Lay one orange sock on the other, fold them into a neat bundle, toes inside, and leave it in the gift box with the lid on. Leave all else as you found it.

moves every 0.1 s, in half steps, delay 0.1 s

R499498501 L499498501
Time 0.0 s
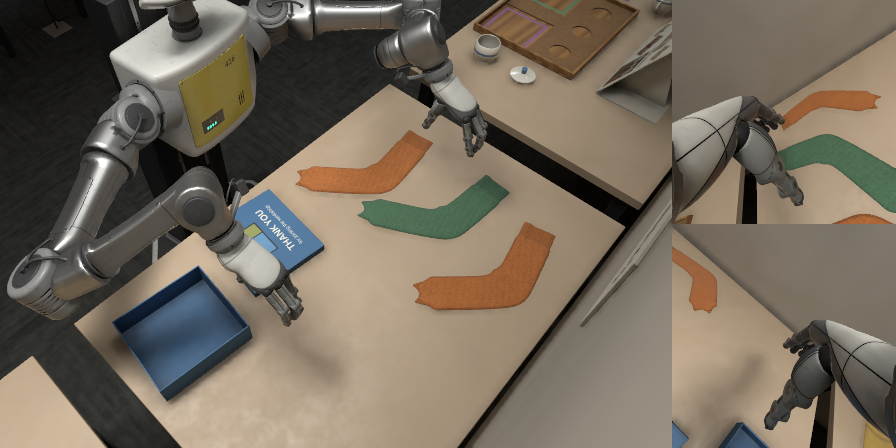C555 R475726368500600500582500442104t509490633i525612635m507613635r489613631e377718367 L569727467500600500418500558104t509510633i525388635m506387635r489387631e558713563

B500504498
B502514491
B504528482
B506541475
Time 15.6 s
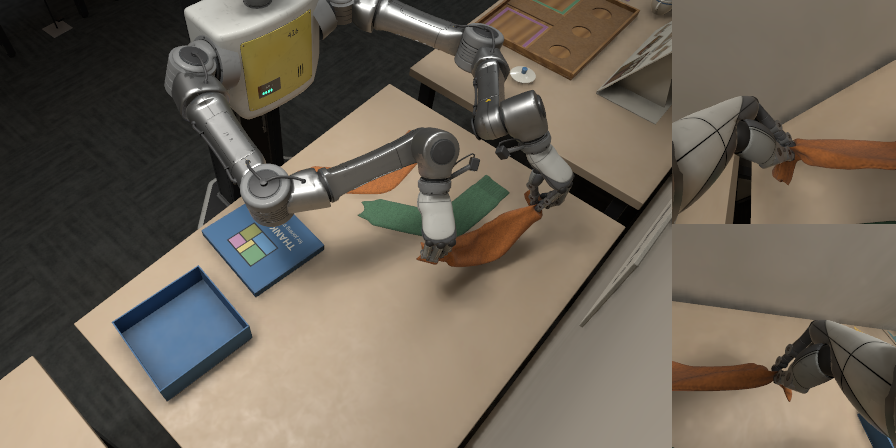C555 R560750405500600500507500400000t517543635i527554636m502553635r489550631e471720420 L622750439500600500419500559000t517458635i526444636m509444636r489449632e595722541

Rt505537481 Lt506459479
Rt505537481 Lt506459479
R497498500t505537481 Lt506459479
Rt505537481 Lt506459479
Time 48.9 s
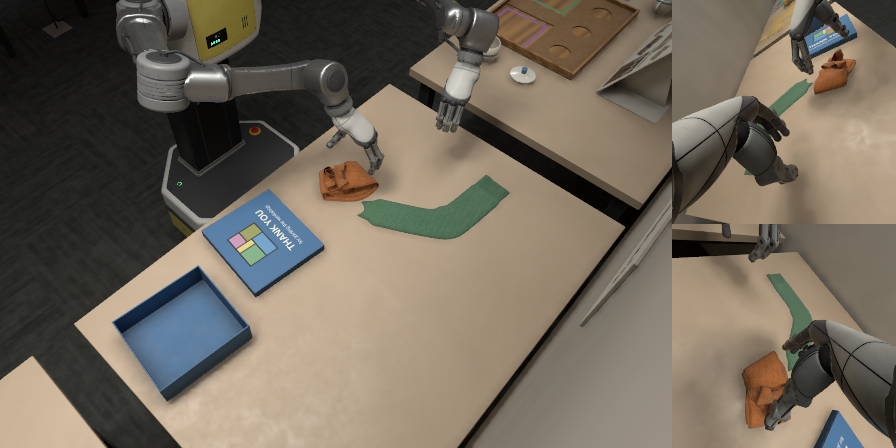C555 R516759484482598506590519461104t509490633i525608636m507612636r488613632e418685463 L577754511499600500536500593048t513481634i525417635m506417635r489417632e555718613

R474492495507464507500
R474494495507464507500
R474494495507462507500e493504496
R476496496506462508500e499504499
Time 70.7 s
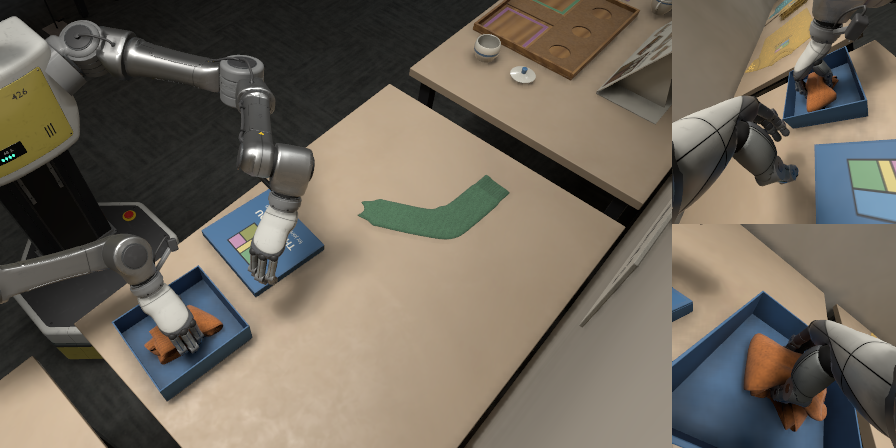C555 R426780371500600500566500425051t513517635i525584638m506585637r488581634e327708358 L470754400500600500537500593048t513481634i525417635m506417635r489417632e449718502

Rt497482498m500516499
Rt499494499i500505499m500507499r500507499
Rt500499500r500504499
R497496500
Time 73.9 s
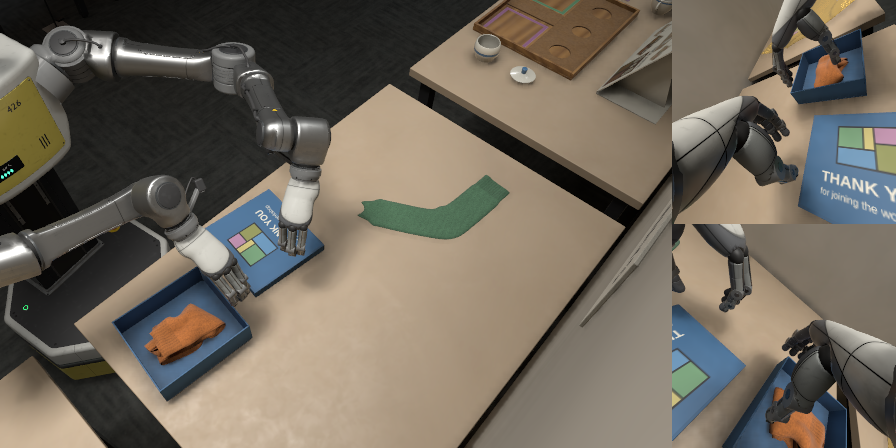C555 R447754391500600500578500438094t510496634i525606635m507606635r488607631e352692356 L482754418500600500519500598048t513481634i525417635m506417635r489417632e443718514

hold
R503500503500494500500t500503500i500497500m500498500r500498500 L492498514500484500500t500503500i500497500m500497500r500497500
R507500507500486500500t501506500i500494500m500494500r500495500 L485500527500468500500t499506500i500494500m500494500r500494500
R510500510500482500500m500495500r500495500 L484500537500464500500t499509500i500491500m500491500r500491500
R510498510499484499500t501505500i500495500m500495500r500495500 L484498534500464500500t498510500i500490500m500490500r500490500
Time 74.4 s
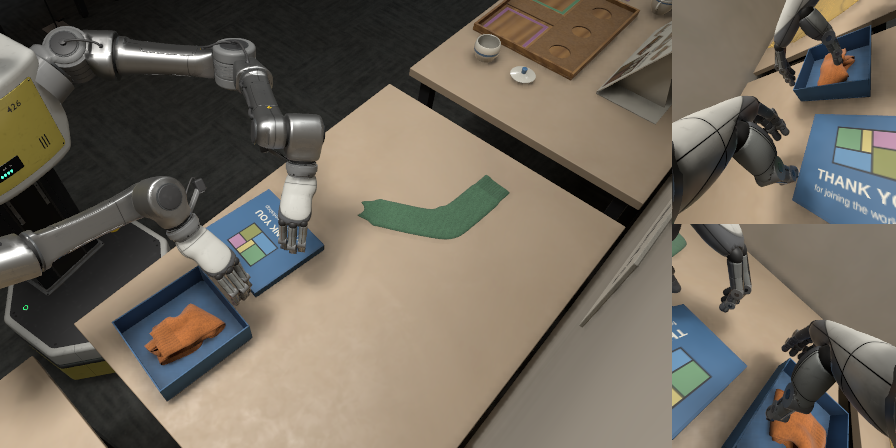C555 R448754391499600500581501442088t510499634i525602635m506603635r488604631e352692356 L481754421500600500507500600054t513484634i525414635m506414635r489413632e443718521

R510500507501484499500t501505500i500496500m500495500r500495500 L485498533500462500500
R511502505501484499500t500509501i500495501m500497500r500496500 L485500533500462500500
R510502507500484500500t500502500i500498500m500499500r500499500 L484500531500464500500
R509500508500484500500m500499500r500499500 L484500534500464500500
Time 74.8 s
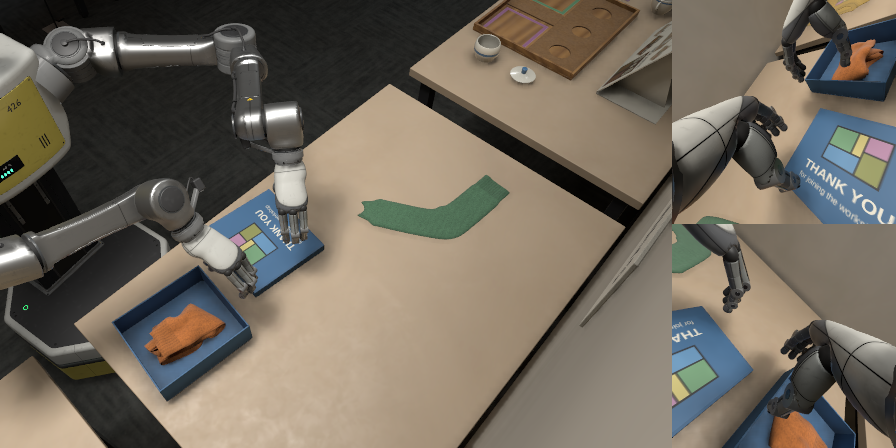C555 R452755393500600500589500454072t512508634i525596636m506597635r488597631e353694357 L478755429500600500476500597073t511494634i525405635m506404635r489404632e441718536

R510500507501484499500 L484500534500462500500
R510500507501484499500 L485500533500462500500
R509502508500484497500 L484500531500464500500
R509502508499484499500 L485500533501464501500
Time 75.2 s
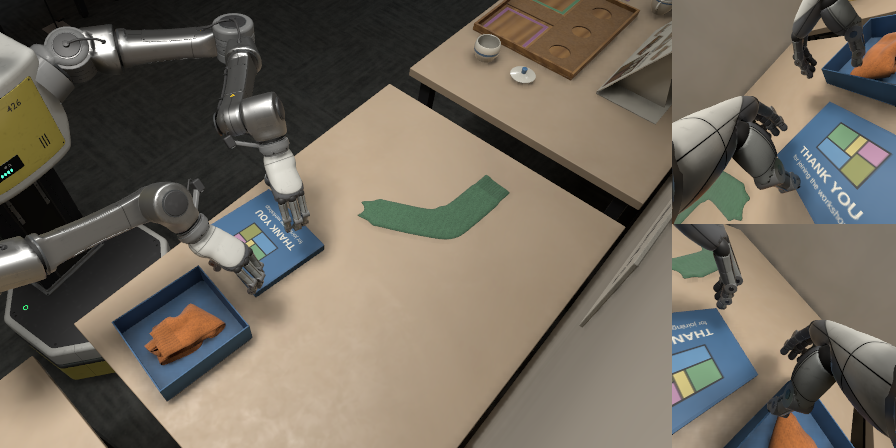C555 R454755395499600500593501463074t511506634i525596635m506596635r489597631e353695357 L475755435500600499453501588074t511494634i525405635m506404635r489404632e440718543

R510500507500484500500 L485500533501464501500
R510500507501484499500 L485500533500462500500
R507502507501484499500e504504504 L482500533501462499500e495496514
R506504506501484499500 L482500533503464500500
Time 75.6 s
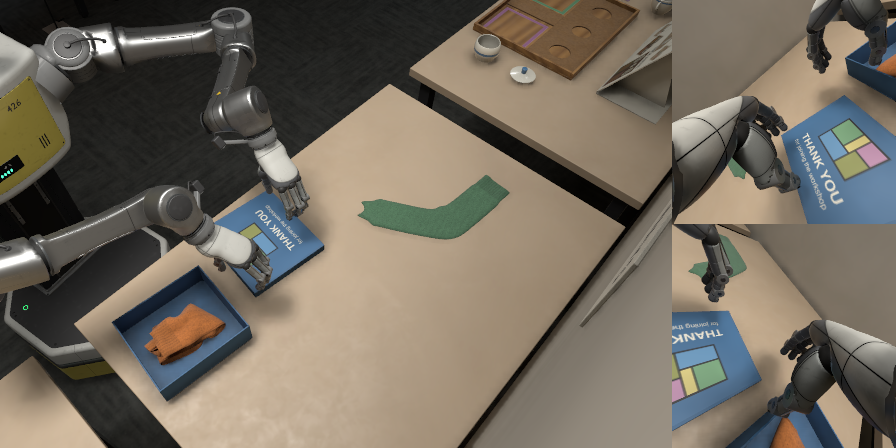C555 R457756397500600500597500475074t511506634i525596635m506596635r489597631e354696357 L473755443500600499430501572074t511494634i525404635m506404635r489404632e438719548

R507504504500484500500 L485498533501464501500
R507506504500484500500 L485500533501464501500
R507508507500486500500 L485500533501462499500
R507512507501490499500 L485500530501462499500
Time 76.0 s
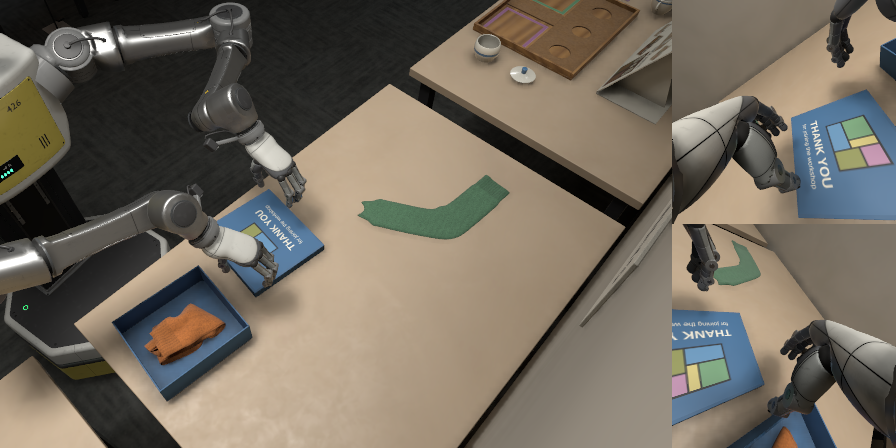C555 R459757398500600500599500487074t511506634i525596635m506596635r489597631e355697358 L470756450500600499413500550074t511494634i525404635m506404635r489404632e437718552

R506518506 L485500530501464501500
R506524506 L485504530501464501500
R504526504 L486508529503464500500
R503526503 L486516526503468500500
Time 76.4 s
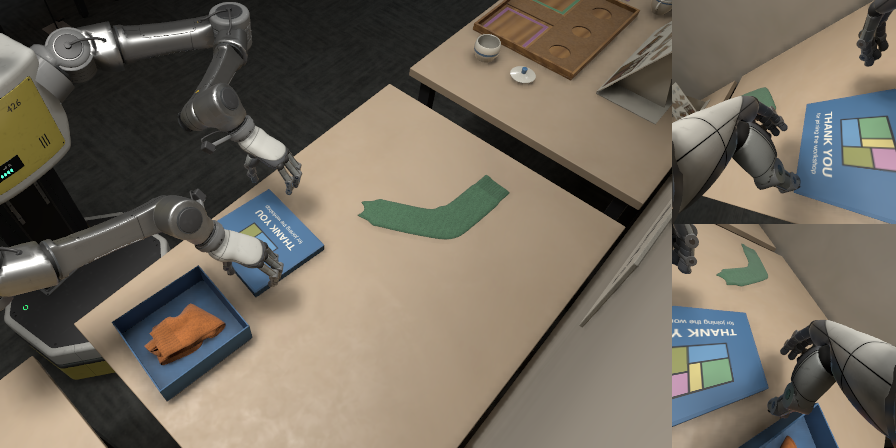C555 R461762400500600500600500492074t511506634i525596635m506596635r489597631e357701359 L467757458501600499402501520074t511494634i525404635m506404635r489404632e437719552

R501526501 L488532527501480501500
R500528503 L486548529e491516521
R500526503 L488556527
R500524500 L488556521
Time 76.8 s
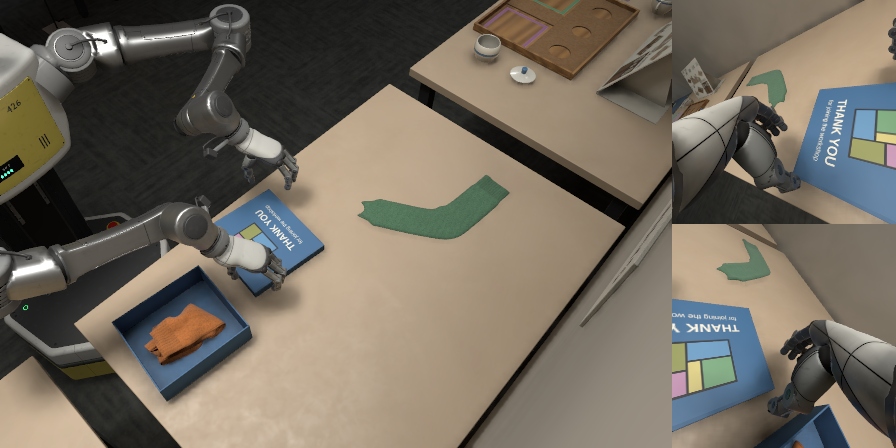C555 R462768400500600501600500492074t511506634i525596635m506596635r489597631e358704360 L465763463500600499400500508074t511494634i525404635m506404635r489404632e436721555

R499516499 L492536511
hold
hold
hold
